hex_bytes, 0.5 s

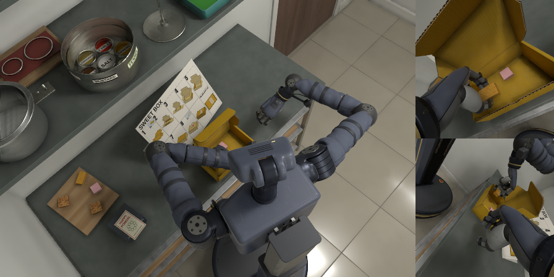R 147 1470 831, -24 97 9, -66 -9 -75, 27, tips 15 26 124, 21 68 125, 4 68 125, -13 68 121, -27 70 109. L -67 1480 646, -6 100 6, 70 9 -71, 28, tips 15 -23 125, 24 -66 125, 6 -66 125, -10 -43 57, -22 -42 52. Base. Camera 2392, -8 89 45, 100 9 0

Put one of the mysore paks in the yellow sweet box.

800800800800800800B7D80080080080080080080080080080080080080080080084364AA08A517F7812DD3800800800800800800800800800800800800800800800800800800
